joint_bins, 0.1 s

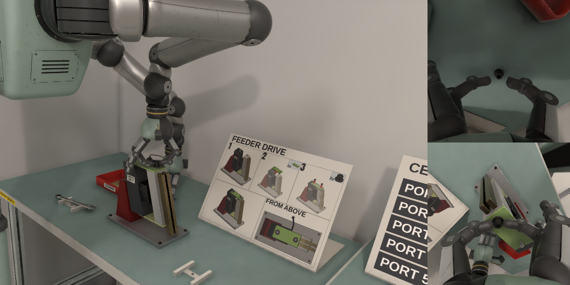R joints 91 24 -113 127 -71 -13 42, 348 -93 210, 0 0 -100, -86 51 0, 15, tips 0 -18 129, 23 78 145, 0 15 131, -23 77 145. L joints 74 5 -122 62 -52 2 7, 534 53 24, -2 -1 -100, 82 58 -2, 24, tips 0 22 129, 23 -102 129, 0 -20 131, -23 -102 129. Torso joints 865. Base. Camera -307 -938 598, 70 66 -28, 70 -71 6

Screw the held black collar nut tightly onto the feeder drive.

128 128 128 128 128 128 128 41 128 126 128 128 133 126 128 129 128 128 134 125 128 128 128 128 128 128 128 49 128 128 128 128 128 128 128 128 128 128 128 128 128 128 128 128
